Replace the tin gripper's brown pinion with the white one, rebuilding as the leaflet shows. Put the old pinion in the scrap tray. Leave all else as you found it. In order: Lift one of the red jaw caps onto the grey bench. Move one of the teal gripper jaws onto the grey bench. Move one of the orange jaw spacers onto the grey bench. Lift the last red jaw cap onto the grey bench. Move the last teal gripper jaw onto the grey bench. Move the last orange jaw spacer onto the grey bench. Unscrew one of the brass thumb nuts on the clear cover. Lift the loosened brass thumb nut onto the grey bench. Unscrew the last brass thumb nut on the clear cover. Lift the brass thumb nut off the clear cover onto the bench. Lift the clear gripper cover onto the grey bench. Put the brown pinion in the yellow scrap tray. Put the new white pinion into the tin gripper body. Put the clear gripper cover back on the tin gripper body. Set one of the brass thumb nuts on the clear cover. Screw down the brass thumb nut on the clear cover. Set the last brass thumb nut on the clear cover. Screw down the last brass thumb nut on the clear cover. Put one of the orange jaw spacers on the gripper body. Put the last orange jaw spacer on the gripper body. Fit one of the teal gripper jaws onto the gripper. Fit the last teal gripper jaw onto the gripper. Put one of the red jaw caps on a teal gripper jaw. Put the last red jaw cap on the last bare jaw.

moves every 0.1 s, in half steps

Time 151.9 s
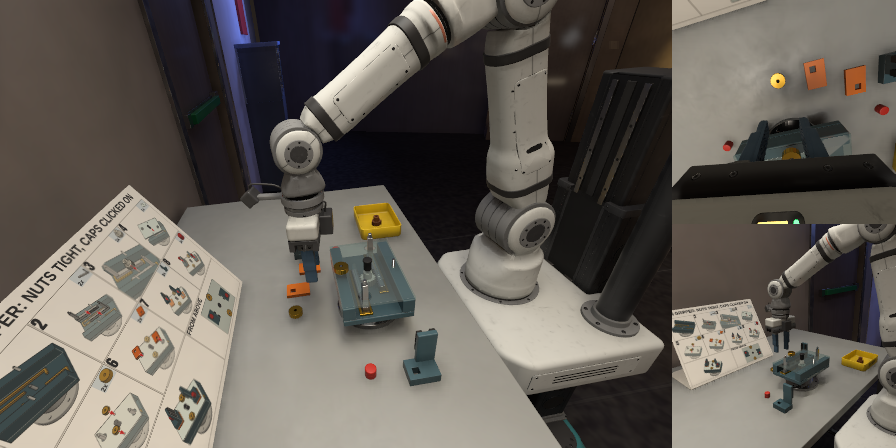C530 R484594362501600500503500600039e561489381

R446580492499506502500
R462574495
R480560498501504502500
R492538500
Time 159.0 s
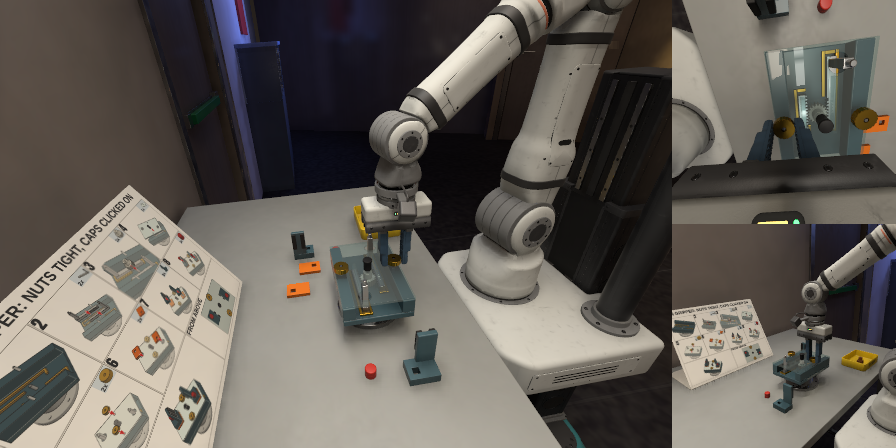C530 R523593366500600500400500501026e598486391

R498500499501620498500
R500500500501618498500
R500500500501610498514
R500500500500570500513
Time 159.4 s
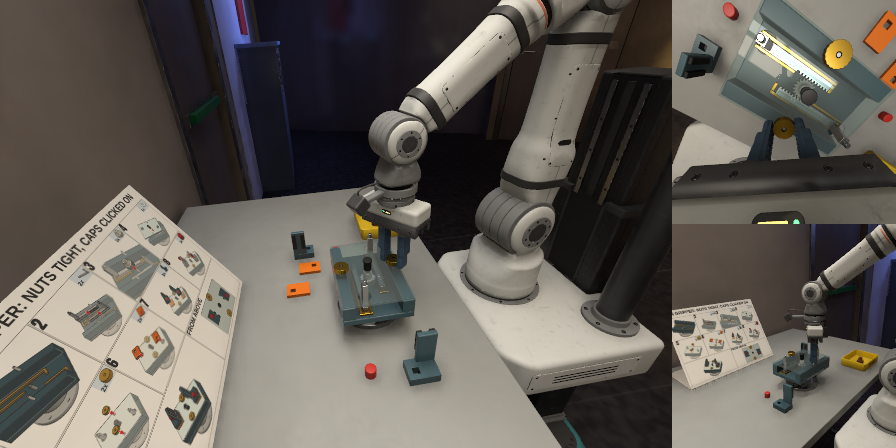C530 R523593366500600500436500577026e598486391

R500500500500526500500
hold
hold
hold
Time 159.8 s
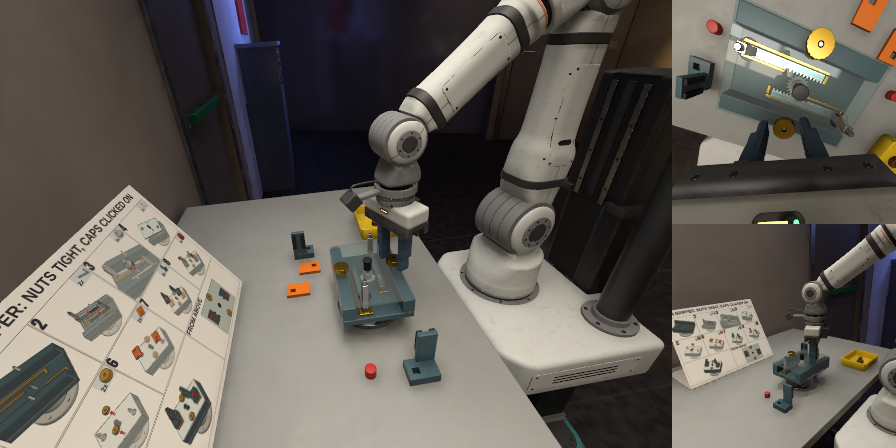C530 R523593366500600500445500583039e598486391

R500500500500452500500
R500500500500402500500
R500500500500382500500
R500500500500382500500
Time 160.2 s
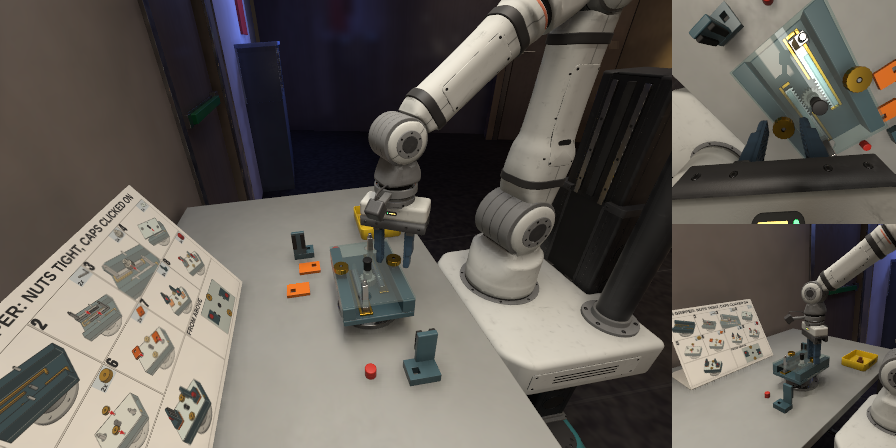C530 R523593366500600500405500530039e598486391

R500500500500380500500
R500500500500380500500
R500498500498382499500
R500498500498382499500
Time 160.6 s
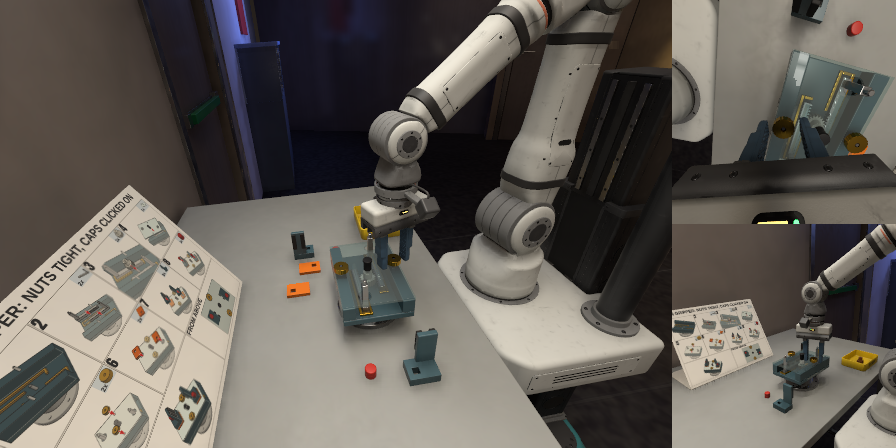C530 R523593366500600500416500446039e598486391

R500500500500380500500
R500500500500380500500
R500500500500382500500
R500500500500382500500
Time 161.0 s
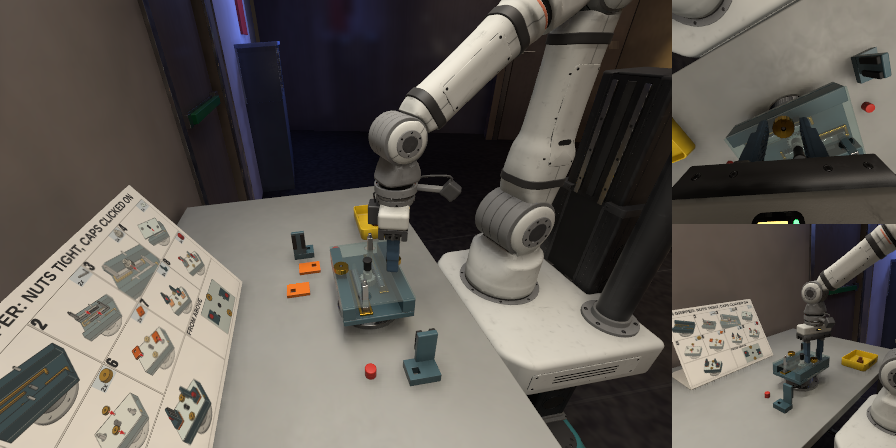C530 R523593366500600500489500401039e598486391

R500500500500380500500
R500500500500380500500
R500500500498382499500
R500500500498382499500
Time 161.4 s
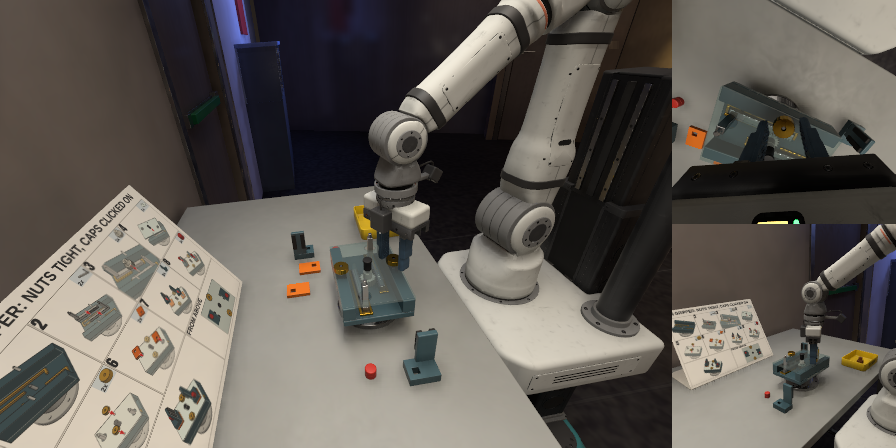C530 R523593366500600499570500429039e598486391

R499500502500380500500
R499498502500380500500
R500498500500380500500
R500500500499382502500
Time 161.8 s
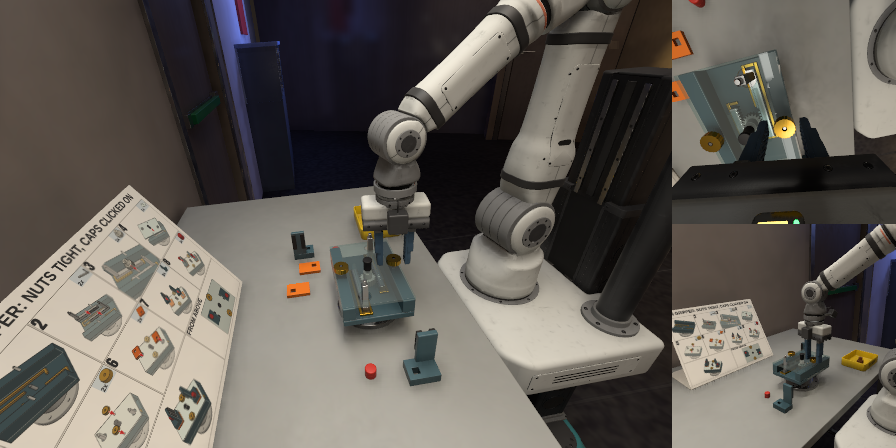C530 R523593366500600500600500510039e598486391

R500500500499382502500
R500500500500390500461
R500500500500430500500
R500500500500474500500
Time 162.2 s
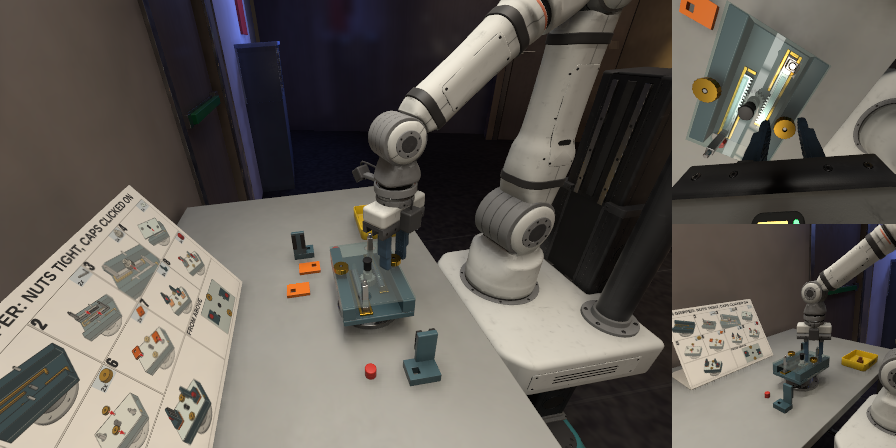C530 R523593366500600500574500567029e598486391

hold
hold
hold
R500500500500508500500
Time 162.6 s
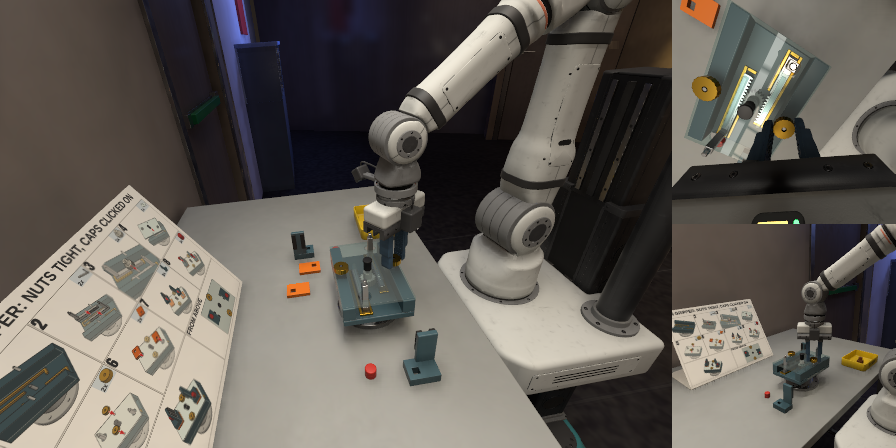C530 R523593367500600500574500567026e598486391

R500500500500550500500
R500500500500594500500
R498500499500614500500
R498500499500618500500
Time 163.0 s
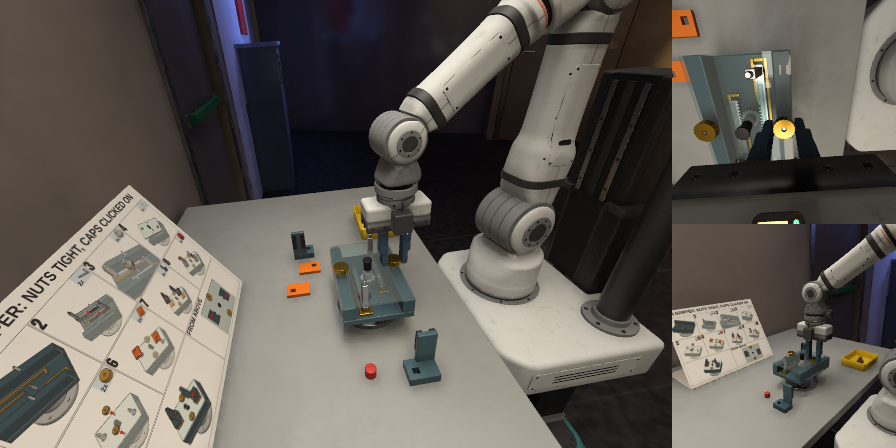C530 R523593367500600500600500506026e598486391

R498500499500620500500
R498500499500620500500
R498500499500618500500
R498500499501618498500
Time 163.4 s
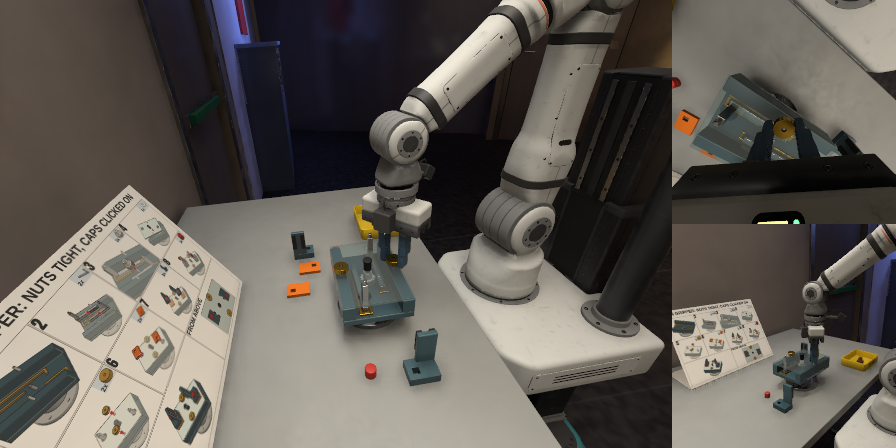C530 R523593367500600500568500426026e599486391

R498500499501620498500
R498500499500620500500
R498500499500618500500
R498500499502618501500
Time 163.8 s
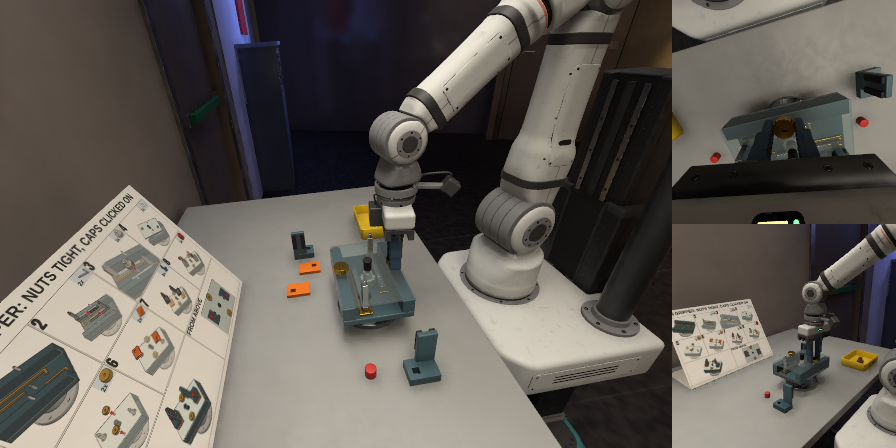C530 R524593366500600500486500401026e598486391

R498500499502620501500
R498500499500620500500
R498500499500620500500
R498500499502618501500
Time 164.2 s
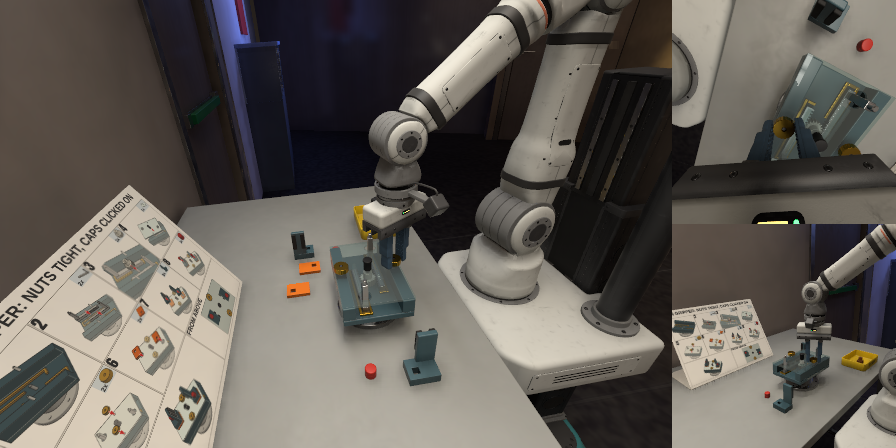C530 R523593366500600500414500449026e598486391

R498500499502618501500
R498500499500620500500
R498500499500620500500
R498500499500620500500
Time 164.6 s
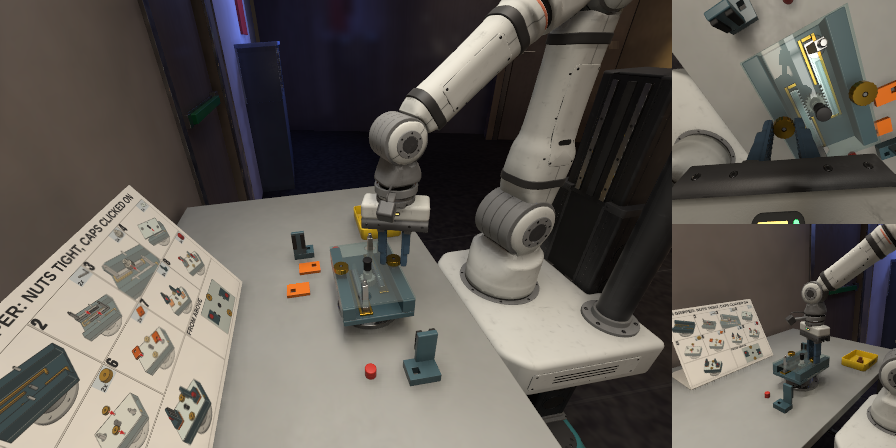C530 R523593366500600500406500534026e598486391

R500500500501618498500
R500500500501610498514
R500500500500570500513
R500500500500526500500
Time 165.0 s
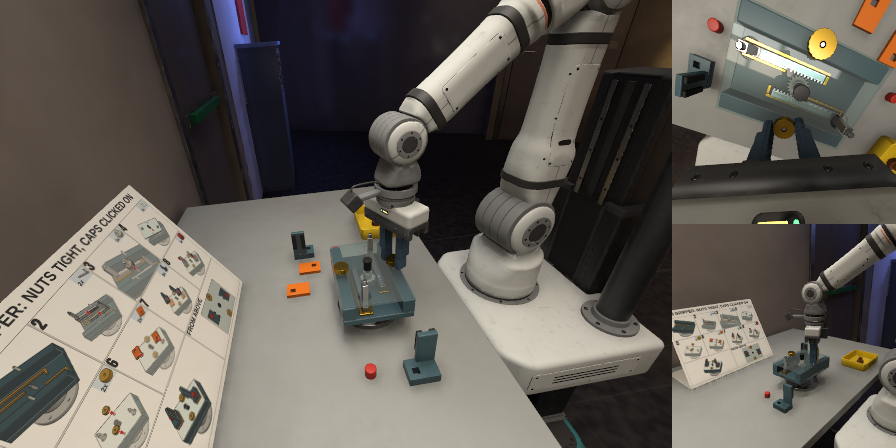C530 R523593366500600500445500583026e598486391

hold
hold
hold
hold
hold
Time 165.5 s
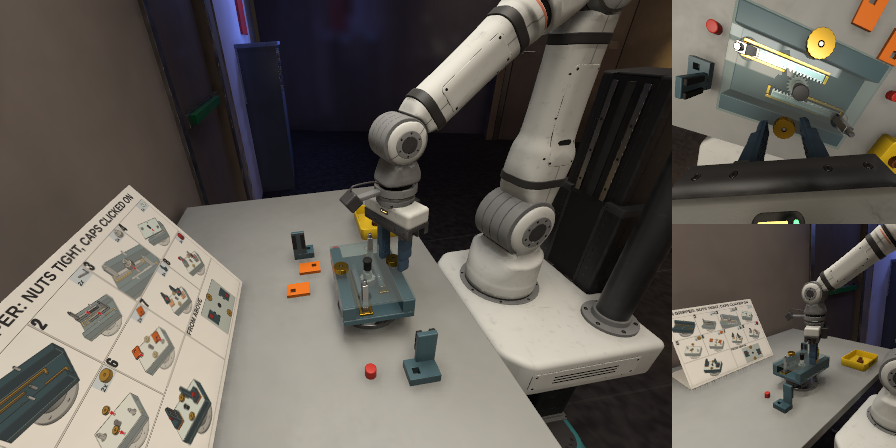C530 R523593366500600500445500583039e598486391

R500498500500452500500
R500498500500402500500
R500500500500382500500
R500500500500382500500
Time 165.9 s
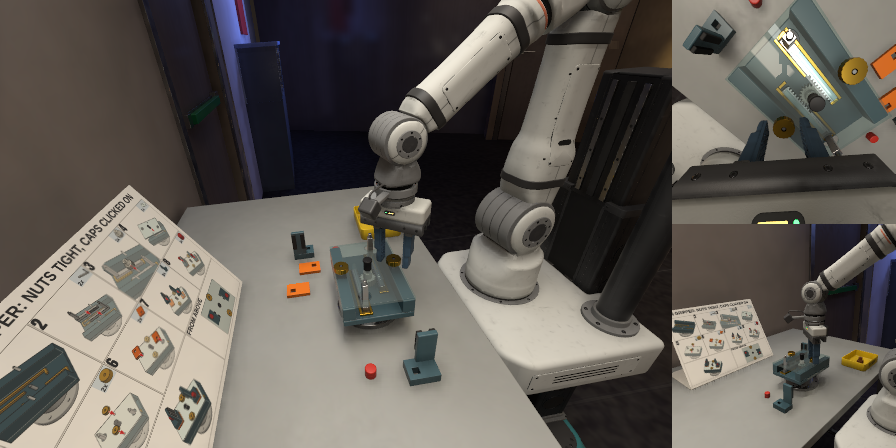C530 R523593366500600500409500541039e598486391

R500500500498382499500
R500500500498380499500
R500500500500380500500
R500500500500380500500
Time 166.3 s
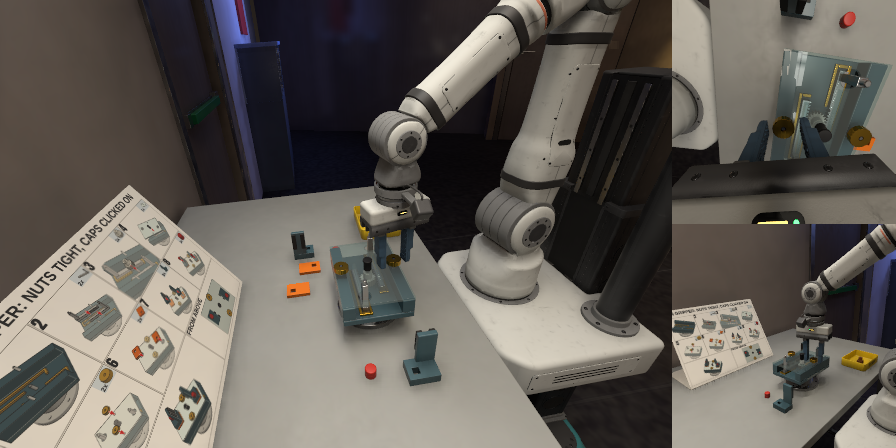C530 R523593366500600500411500455039e598486391

R500500500500382500500
R500500500500382500500
R500500500498380499500
R500500500498380499500
